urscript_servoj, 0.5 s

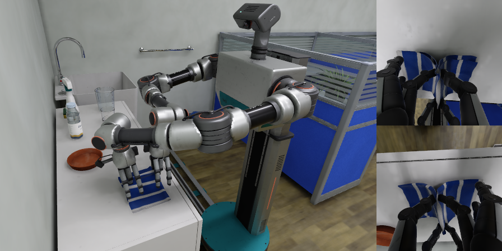R joints 76 9 -91 104 69 -90 3, 522 49 61, 10 1 -99, -4 100 0, 0, tips 0 -14 145, 23 78 145, 0 4 147, -23 78 145. L joints 87 11 -102 53 -80 82 -46, 633 55 60, -11 -1 -99, 4 -100 0, 0, tips 0 8 144, 23 -78 145, 0 -10 146, -23 -80 144. Torso joints 687. Base. Camera 769 778 663, -41 -79 -46, -90 44 5
servoj([1.3213, 0.1632, -1.5864, 1.8190, 1.2128, -1.5788, 0.0499]) # right
rq_move(255) # right
set_thumb([0.000, -0.014, 0.145]) # right
set_index([0.023, 0.078, 0.145]) # right
set_middle([0.000, 0.004, 0.147]) # right
set_ring([-0.023, 0.078, 0.145]) # right
servoj([1.5110, 0.1839, -1.7864, 0.9296, -1.4047, 1.4290, -0.8068]) # left
rq_move(255) # left
set_thumb([0.000, 0.008, 0.144]) # left
set_index([0.023, -0.078, 0.145]) # left
set_middle([0.000, -0.010, 0.146]) # left
set_ring([-0.023, -0.080, 0.144]) # left
set_torso([0.687])
set_base([0.000, 0.000, 0.0000])

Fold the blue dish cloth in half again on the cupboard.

servoj([1.4120, 0.2839, -1.4769, 1.9583, 1.3433, -1.6750, 0.0449]) # right
set_thumb([0.000, -0.003, 0.141]) # right
set_index([0.023, 0.079, 0.145]) # right
set_middle([0.000, -0.013, 0.138]) # right
servoj([1.6046, 0.0829, -1.7426, 0.8638, -1.3571, 1.5372, -0.7717]) # left
set_thumb([0.000, -0.002, 0.140]) # left
set_middle([0.000, 0.004, 0.139]) # left
set_ring([-0.023, -0.077, 0.145]) # left
